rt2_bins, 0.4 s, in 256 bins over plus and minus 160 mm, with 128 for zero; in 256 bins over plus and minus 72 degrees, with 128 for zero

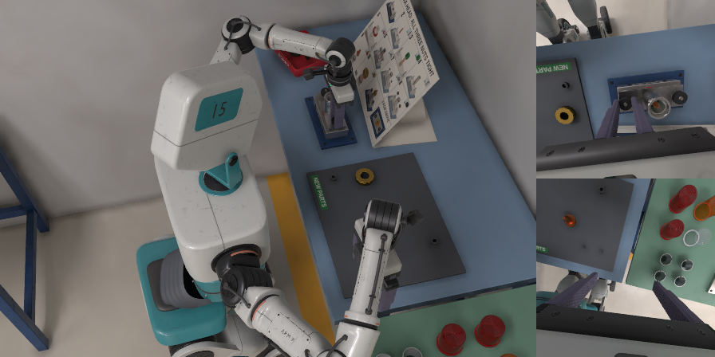R 320 -300 173, 0 0 -100, 0 -100 0, 128. L 468 253 64, 0 0 -100, 9 100 0, 27. Base. Camera -43 -844 1425, 15 57 -81, 95 -32 -4

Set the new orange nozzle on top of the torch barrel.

0 128 128 128 128 128 128 0 128 128 130 128 128 128 171 128 128 128
